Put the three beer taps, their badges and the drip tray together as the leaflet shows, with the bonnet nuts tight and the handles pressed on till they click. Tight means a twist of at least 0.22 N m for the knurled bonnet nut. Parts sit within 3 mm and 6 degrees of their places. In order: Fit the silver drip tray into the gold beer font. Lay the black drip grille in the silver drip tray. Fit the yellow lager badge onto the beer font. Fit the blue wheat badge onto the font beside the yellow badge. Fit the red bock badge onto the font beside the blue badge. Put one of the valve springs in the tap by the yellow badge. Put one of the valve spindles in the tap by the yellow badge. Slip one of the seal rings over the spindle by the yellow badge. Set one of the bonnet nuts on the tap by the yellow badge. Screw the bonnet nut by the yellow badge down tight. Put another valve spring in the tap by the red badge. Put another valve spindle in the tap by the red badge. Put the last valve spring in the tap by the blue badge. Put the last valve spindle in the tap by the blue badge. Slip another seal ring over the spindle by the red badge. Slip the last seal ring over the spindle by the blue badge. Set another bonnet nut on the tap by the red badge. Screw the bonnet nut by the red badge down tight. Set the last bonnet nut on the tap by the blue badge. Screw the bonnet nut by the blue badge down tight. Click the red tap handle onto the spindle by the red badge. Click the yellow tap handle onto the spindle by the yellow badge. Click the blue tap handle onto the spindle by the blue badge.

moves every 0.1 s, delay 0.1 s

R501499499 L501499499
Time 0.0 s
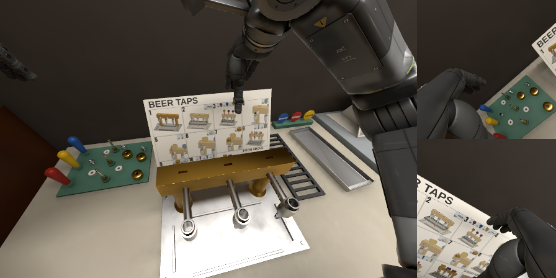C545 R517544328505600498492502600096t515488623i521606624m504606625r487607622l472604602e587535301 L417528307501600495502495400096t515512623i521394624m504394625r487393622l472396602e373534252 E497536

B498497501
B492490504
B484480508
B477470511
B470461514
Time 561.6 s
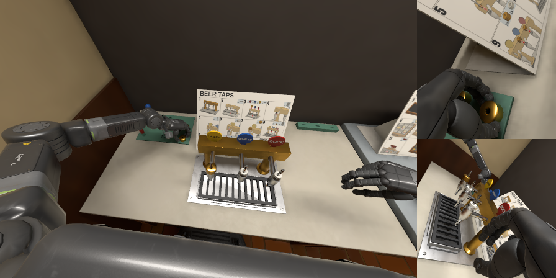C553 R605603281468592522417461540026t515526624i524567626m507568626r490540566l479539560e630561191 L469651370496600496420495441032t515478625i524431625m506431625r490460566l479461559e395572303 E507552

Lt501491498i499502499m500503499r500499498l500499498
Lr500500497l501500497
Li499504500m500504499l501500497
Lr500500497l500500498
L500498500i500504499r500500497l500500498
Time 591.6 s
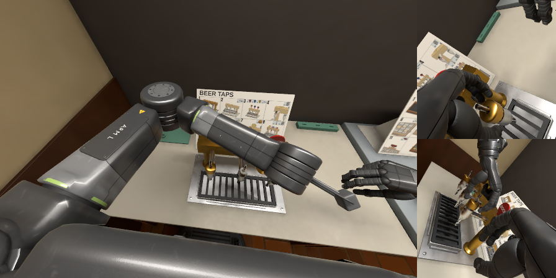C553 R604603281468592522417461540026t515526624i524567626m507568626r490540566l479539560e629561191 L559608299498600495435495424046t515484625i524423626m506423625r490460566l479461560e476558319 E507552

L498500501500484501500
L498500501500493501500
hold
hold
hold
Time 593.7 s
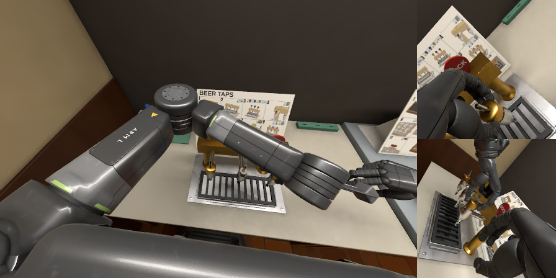C553 R604603281468592522417461540026t515526624i524567626m507568626r490540566l479539560e629561191 L557608299498600495465495407032t515478625i524431626m506432626r490460566l479461560e483556316 E507552

L499499500500516500500t501488499i499509499m500502499r500500498l500500498
L499499500500524500500t501485497i499510498m500503498r500500497l501500497
L499499500500530499500t501489498i499508498e476495510
L499499500499533499500i499509498r500500497l501499497
L499499500499533500500r500500497
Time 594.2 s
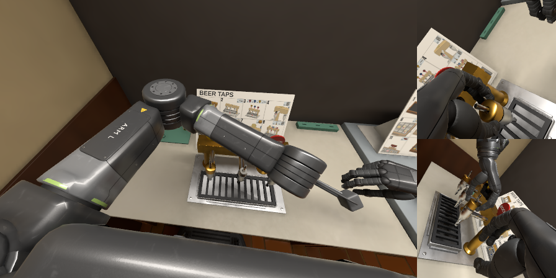C553 R604603281468592522417461540026t515526624i524567626m507568626r490540566l479539560e629561191 L559608299497600496434495425030t515476625i524432626m506432625r490460563l479461557e476555319 E507552

L499499500500533500500r500500497l500500498
L499499500500533500500t501489498i498510498m500504499r500500497l500500498
L499499500499533499500t501487497m500505498l500500498e480497505
L499499500499533499500i498511497r500499497l500499498
L499499501500533499500l500499498
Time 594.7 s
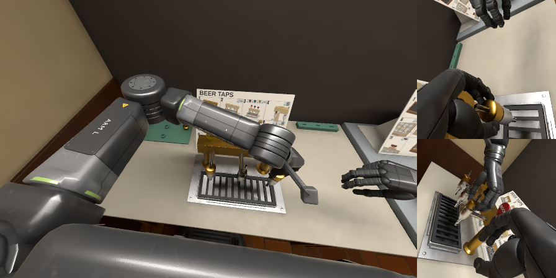C553 R604603281468592522417461540026t515526624i524567626m507568626r490540566l479539560e629561191 L561608298495600498404494472029t515476625i524432626m506432625r491460559l479460553e464554322 E507552

L499499501500532500500
L499499500500533500500r499499499l500499499
L499499500500533500500
L498499500500533500500
L498499500500533500500i499510498r500498499
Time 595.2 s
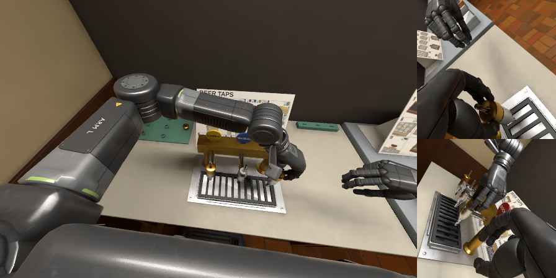C553 R604603281468592522417461540026t515526624i524567626m507568626r490540566l479539560e629561191 L562608296494600501404494527029t515476625i524432626m506432625r490458556l478458551e460554323 E507552

L499499500499534500500
L499499500500534500500
L498498500500534499500
L498498500500530499500
L499499500500523500500
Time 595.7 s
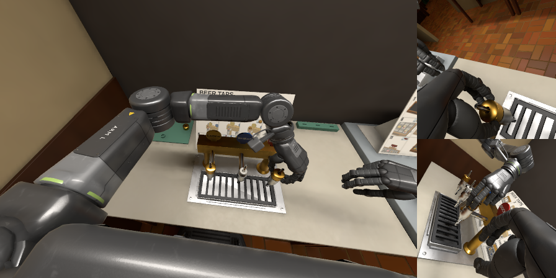C553 R604603281468592522417461540026t515526624i524567626m507568626r490540566l479539560e629561191 L562608293496600503433495574029t515476625i524432626m506432625r490457556l478458551e465561321 E507552

L499499500500515500500
L499499500500508500500
hold
hold
Lt501489498i499508498m500503499
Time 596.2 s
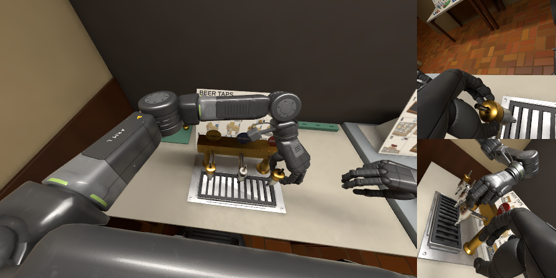C553 R604603281468592522417461540026t515526624i524567626m507568626r490540566l479539560e629561191 L561608293497600504448495585030t515477625i525432626m506432625r490457556l478458551e471563320 E507552

Lt500496499i500503499m500501499
Lt500501500i500499500m500499500
Lt500501500i500499500m500499500
Lt500502500i500498500m500498500
Lt500502500i500498500m500498500
Lt500505500i499495500m500495500r500501501l500500501
Lt500506500i499491499m500493500r500502504
Lt500504500i499493499r500501503l501502505
Li500497499r500501506l500501503
L499499501500499500500t501500500l501503504
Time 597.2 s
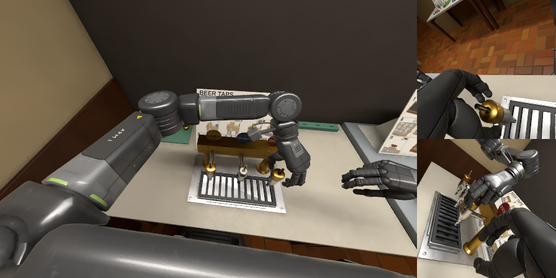C553 R604603281468592522417461540026t515526624i524567626m507568626r490540566l479539560e629561191 L561608293497600504448495585047t514484625i524422626m506423625r490458559l479460554e471563320 E507552

L498499501500493500500m501500501l501502503e495495502
L498499501500484500500r500500502
L498499500501471500500r500500502l500500502
L498500500500460500500r500500502
L498499500500455499500
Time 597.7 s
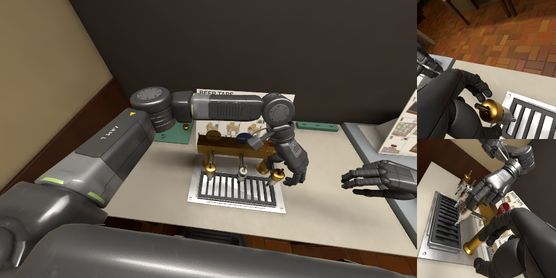C553 R604603281468592522417461540026t515526624i524567626m507568626r490540566l479539560e629561191 L562608294495600503427494568046t515484625i524422625m507423626r490459565l479462558e466561321 E507552

L499499500500455499500r500501501l500499501
L499499499500456500500e493497501
L499499499499455500500e501514499
L499499500500454499500
L500499501500453500500
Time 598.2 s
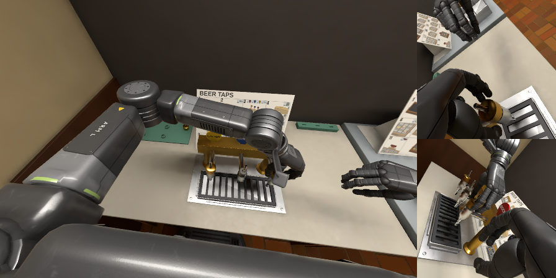C553 R604603281468592522417461540026t515526624i524567626m507568626r490540566l479539560e629561191 L561608297494600499400494499046t515484625i524422625m507423626r490460566l479461560e459558323 E507552

L500499501500452500500
L500500501500451500500
L500500501501452500500
L500499501501452501500e543498485
L499500501500458501500
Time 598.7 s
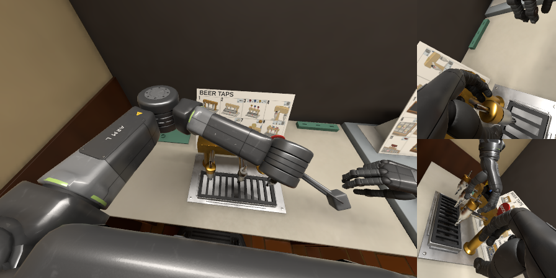C553 R604603281468592522417461540026t515526624i524567626m507568626r490540566l479539560e629561191 L560608299498600496431495428046t515484625i524422625m507423626r490460566l479461560e471560320 E507552

L498500501500468501500e530498487
L498501500500480501500
hold
hold
hold
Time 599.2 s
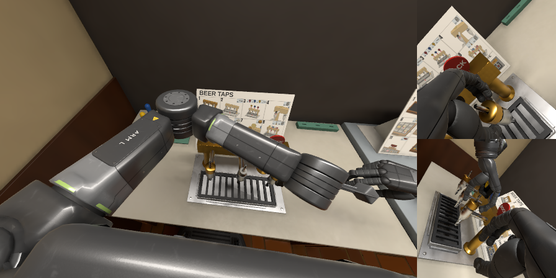C553 R604603281468592522417461540026t515526624i524567626m507568626r490540566l479539560e629561191 L558608299499600495465495407046t515484625i524422625m507423626r490460566l479461560e483560315 E507552

Lt500496500i500503500m500504500
Lt500495500i500505500m500506500
Lt500495500i500505500m500506500
Lt500495500i500505500m500506500
Lt500495500i500505500m500506500
Lt500495500i500505500m500506500
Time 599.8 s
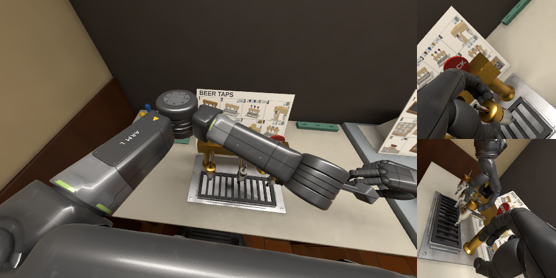C553 R604603281468592522417461540026t515526624i524567626m507568626r490540566l479539560e629561191 L558608299499600495465495407034t515478625i524429625m507430626r490460566l479461560e483560315 E507552

L499500501500501500500t500500499i500505500m500501499
L499500501500506500500t500497499i500501500m500503499
L499500500500513500500t500492498i499501499m499505498l500500499
L498499500500522500500t500487498i499503499m499507498r500500497l500500497
L498499501500528500500t500486498i499505499m500508498l501500497
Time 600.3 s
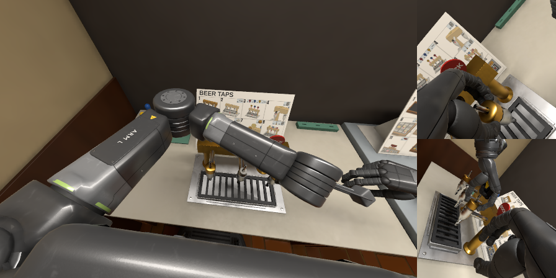C553 R604603281468592522417461540026t515526624i524567626m507568626r490540566l479539560e629561191 L558608299498600495457495410031t516478624i524431625m506432626r490460566l479461559e481560316 E507552

L498499501499532500500r500500497
L499499501499533500500r500500497l501499498e473496510
L499499501499534499500t499488497m500508497l500500498
L498499501500534499500r500500497l500500498
L498499501500533499500r500500497l500500498
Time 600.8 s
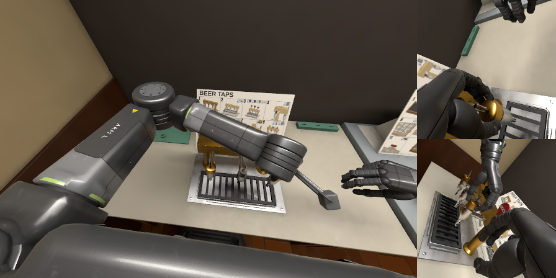C553 R604603281468592522417461540026t515526624i524567626m507568626r490540566l479539560e629561191 L560609298495600497415494448030t516476625i524431625m506432626r490460561l479460555e469558321 E507552

L498499501500533500500
L498499501499533500500t498488497i499506498r500499498l500499498
L499499501499533500500e490495502
L499499501499533499500
L498499501500533499500r499499499l500499499
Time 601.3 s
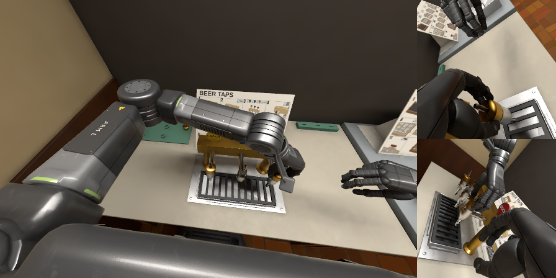C553 R604603281468592522417461540026t515526624i524567626m507568626r490540566l479539560e629561191 L562609297494600500400494502030t516476624i524431625m507432626r490459558l479459552e460558323 E507552

L498499501499533500500
L499499501499533500500
L499499501499533500500r500499499
L499499501500533500500
L498499501500534500500
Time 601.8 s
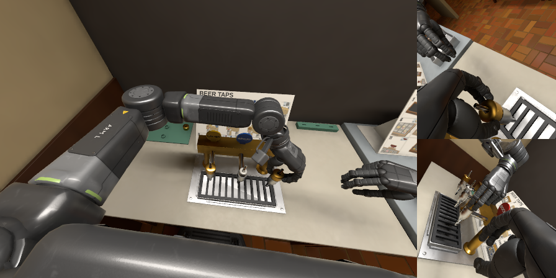C553 R604603281468592522417461540026t515526624i524567626m507568626r490540566l479539560e629561192 L562609295495600502416495554030t516476624i524431625m507431626r490458557l478459551e461561323 E507552

L498499501500532500500e522497495
L499499501499526500500
L499499501500518500500
L499499501500510500500
hold
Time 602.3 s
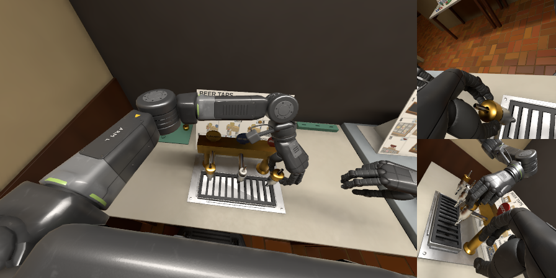C553 R604603281468592522417461540026t515526624i524567626m507568626r490540566l479539560e629561192 L561609293497600504447495585030t515476624i523431625m507431626r490458556l478459551e470562320 E507552

hold
Lt498489497i500505499r500499499
Lt499495499i500503500m500504499r500499500
Lt500501500i499500500m500500501r500501500
Li499499500m500499500r500501500
Lt500501500i500498500m500498500
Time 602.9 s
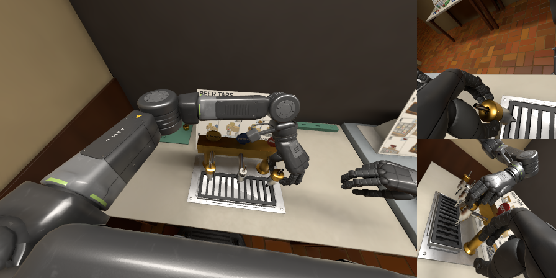C553 R604603281468592522417461540026t515526624i524567626m507568626r490540566l479539560e629561192 L561609293497600504448495585032t515477624i523430625m507430627r490458556l478459551e471562320 E507552

Lt500502500i500498500m500498499
L499499500t500503500i500497500m500497500
Lt500506500i500493500m500493499r500501504l500501503
Li500494500
Li500497500m500497499r500501507l501503504
Ll501501505
L499499500500495500500r500500504
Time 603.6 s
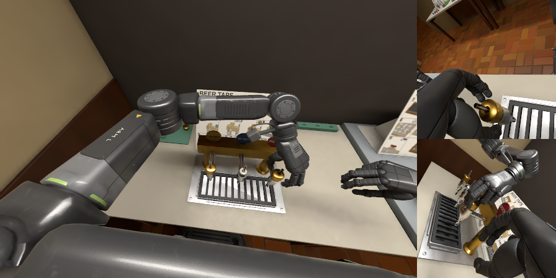C553 R604603281468592522417461540026t515526624i524567626m507568626r490540566l479539560e629561191 L561609293496600504448495585046t515483624i523422625m507422625r490460561l478460555e471562320 E507552

L499499500500487500500r500500502e491494504
L499500501500474500500r500500502l500500502
L498500501500463500500
L498499500500457499500
L498499499500457499500
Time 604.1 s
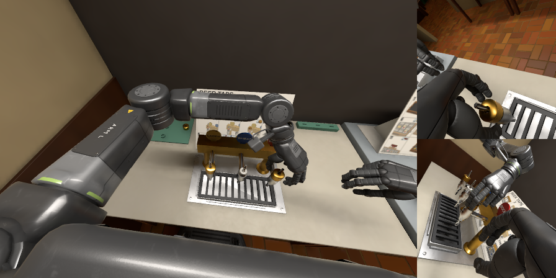C553 R604603281468592522417461540026t515526624i524567626m507568626r490540566l479539560e629561191 L562608294495600503425494566046t515484624i523423625m507423625r490460566l479461559e464558322 E507552

L499499499500458500500e491485502
L500499499499458500500e498505500
L500499500499456500500e505514499
L499500501500454499500
L499499501501453500500
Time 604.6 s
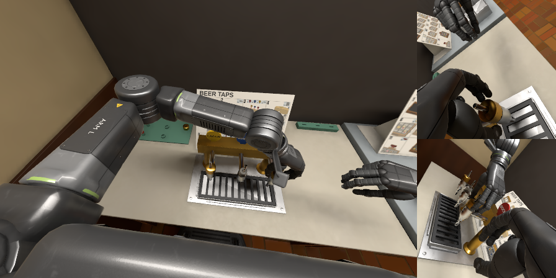C553 R604603281468592522417461540026t515526624i524567626m507568626r490540566l479539560e629561191 L561609297494600499400494499046t515484624i523423625m507423625r490460566l479461560e460556323 E507552

L499499501501452500500
L500499501501452500500
L500499501500452500500
L500499500500454501500e542502484
L498500500500463501500e535496485
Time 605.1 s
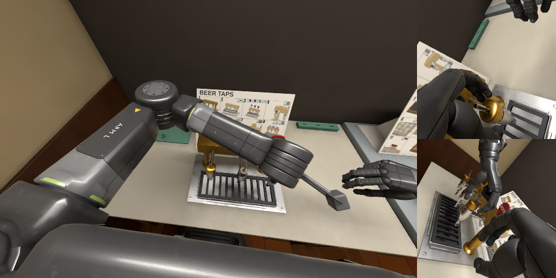C553 R604602281468592522417461540026t515526624i524567626m507568626r490540566l479539560e629561191 L559608299498600495431495428046t515484624i523423625m507423625r490460566l479461560e473557320 E507552

L498500500501473501500
L497500501501486501500
hold
hold
hold
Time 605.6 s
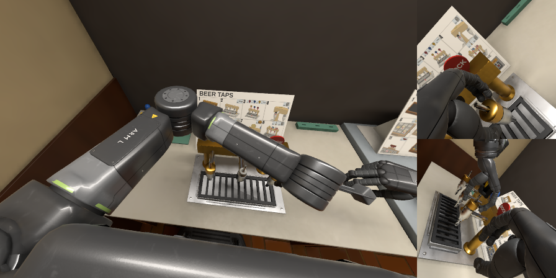C553 R604603281468592522417461540026t515526624i524567626m507568626r490540566l479539560e629561192 L557609299499600495465495407046t515484624i523423625m507423625r490460566l479461560e483558316 E507552

Lt500499500
Lt500495500i500505500m500505500
hold
Lt500495500i500505500m500505500
L499500501t500496500i500505500m500505500
Lt500496500i500505500m500505500
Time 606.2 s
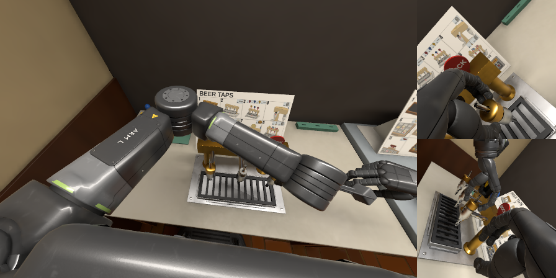C553 R604603281468592522417461540026t515526624i524567626m507568626r490540566l479539560e629561192 L557609299498600495464495407037t515479624i523427625m507428625r490460566l479461560e483558316 E507552

Lt500496500i500505500m500505500
Lt500499500i500501500m499500500
Lt500494499i500503499m500501499r500500499l500500499
Lt500490498i499504499m500503499r500500497l500500497
Lt500488497i499506498m500505498l501500497
L499499500500503500500r500500497
L500499501500508500500t501488497i499507498m500506498r500500497l501499498e496495503
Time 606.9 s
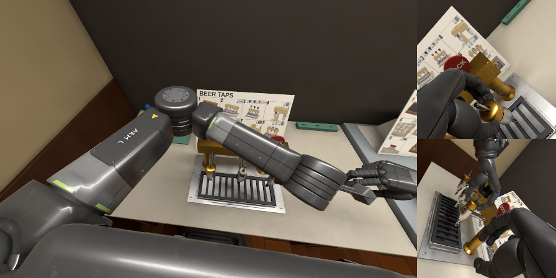C553 R604603281468592522417461540026t515526624i524567626m507568626r490540566l479539560e629561192 L557609299498600495464495407030t515476624i523431625m506431625r490460564l479461557e483558316 E507552

L500499501499517500500r500500497l500500498
L499499501499526500500r500500497l500500498
L499499500500532500500i500507499m500505499r500500497l500500498e474506510
L499499500500533499500e473512509
L499499500499533499500r500499498l500499498
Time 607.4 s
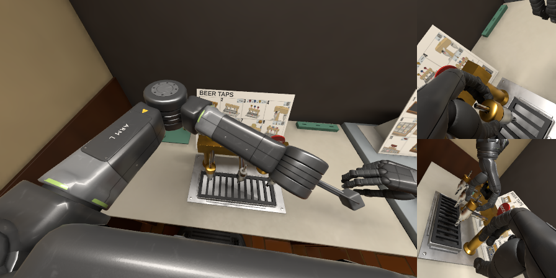C553 R604603281468592522417461540026t515526624i524567626m507568626r490540566l479539560e629561191 L559609299496600496437494423030t516476624i523431625m506432625r490460559l479460554e475556319 E507552

L500500500499533499500
L500499500500533500500
L499499500500533500500r499499499l500499499
L499499500500533500500
L499499500499533500500
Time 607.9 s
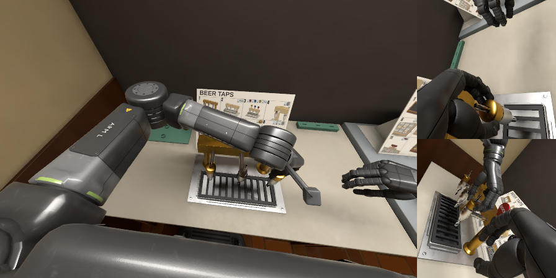C553 R604603281468592522417461540026t515526624i524567626m507568626r490540566l479539560e629561191 L561608298495600498405494469030t515476624i524431625m506432625r490459557l479459552e464558322 E507552

L499499500499533500500r500499499l500499499
L499499500500533499500
L498499500500534499500
L498499500500533500500
L499499500500533500500
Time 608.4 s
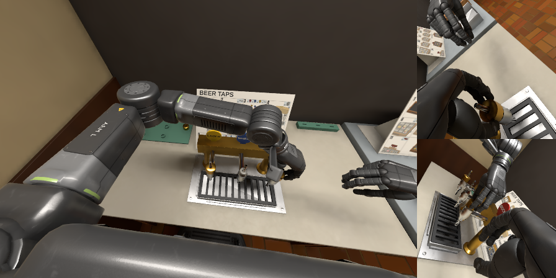C553 R604603281468592522417461540026t515526624i524567626m507568626r490540566l479539560e629561191 L562608296495600501403495524030t515476624i524431625m506432625r490458556l478458551e459559323 E507552

L499499500500533500500e515506496
L498499500500534500500e519503495
L498499500500534500500
L498499499500529500500
L498499499500522500500e518499496
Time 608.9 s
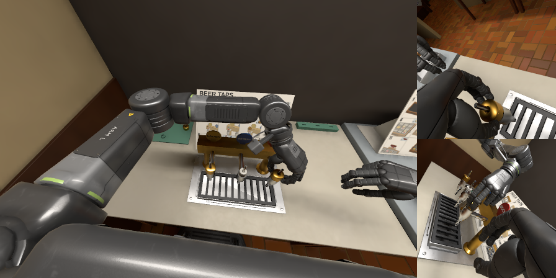C553 R604603281468592522417461540026t515526624i524567626m507568626r490540566l479539560e629561191 L562609294496600503431495572029t515476624i524431625m506432625r490458556l478458551e466563321 E507552

L498499500500514500500
L498499500
hold
hold
Lt502489498r500499500
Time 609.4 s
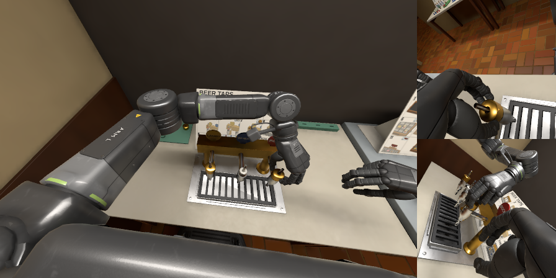C553 R604602281468592522417461540026t515526624i524567626m507568626r490540566l479539560e629561191 L561608293497600504448495585029t515476624i524431625m506432625r490458556l478458551e470562320 E507552

Lt501495499i499503499m500503499
Lt500501500i500499500m500499500r500501500
Lr500501500
Lt500501500i500498500m500498500
Lt500502500i500498500m500498500
Lt500503500i500497500m500497500
Lt500506500i500494500m500493500r500502502l500501501
Lm500494500r500501506l501502505
Lr500501506l500502504
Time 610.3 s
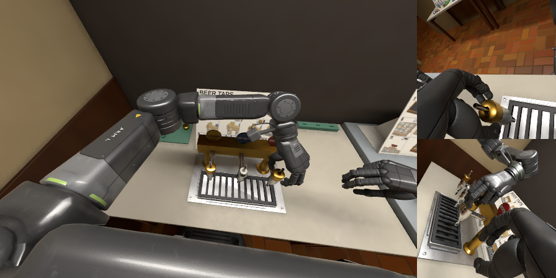C553 R604603281468592522417461540026t515526624i524567626m507568626r490540566l479539560e629561191 L561608293497600504448495585042t514482624i524425626m506424626r490459557l478458551e470562320 E507552

Ll500502506
L499499500500495500500r500500502l500501504e498496501
L499499500500487500500r500500502l501501504
L499499501500475500500r500500502
L499500501500463500500r500500502
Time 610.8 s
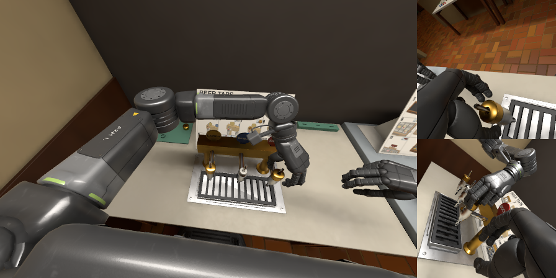C553 R604603281468592522417461540026t515526624i524567626m507568626r490540566l479539560e629561191 L561608293496600504439494579046t514484624i524423625m506422625r490460564l479461559e469561321 E507552

L499499501500457500500r500500502e477477507
L498499500500456499500
L498499499500456499500e490487502
L499499499500455500500e498511500
L500499500500454500500
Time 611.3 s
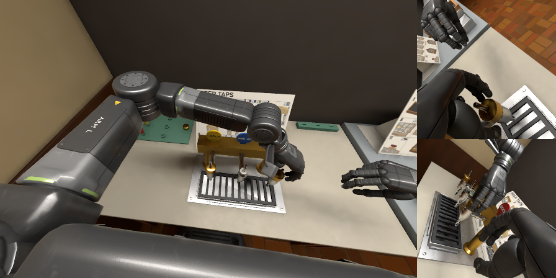C553 R604603281468592522417461540026t515526624i524567626m507568626r490540566l479539560e629561191 L562609296494600501402494519047t514484624i524423625m506422625r490460566l479461560e460553324 E507552

L500499501500453499500
L500498501500452499500
L500499501500452500500
L499499501500452501500
L499500500501452501500
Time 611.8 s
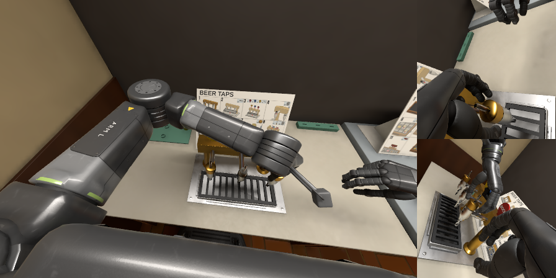C553 R604603281468592522417461540026t515526624i524567626m507568626r490540566l479539560e629561191 L560608299496600496418495444047t514484624i524423625m506422625r490460566l479461560e467557322 E507552

L499500500501456501500
L499500500501465501500e534498486
L498500501500476501500
L498500501500487501500
hold
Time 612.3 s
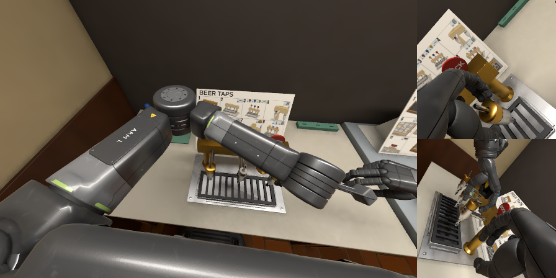C553 R604603281468592522417461540026t515526624i524567626m507568626r490540566l479539560e629561191 L558608299499600495463495407047t514484624i524423625m506422625r490460566l479461560e482558316 E507552

hold
hold
Lt501496500i500505500m500505500
Lt501495500
Li500505500m500505500
Lt500496500i500505500m500505500
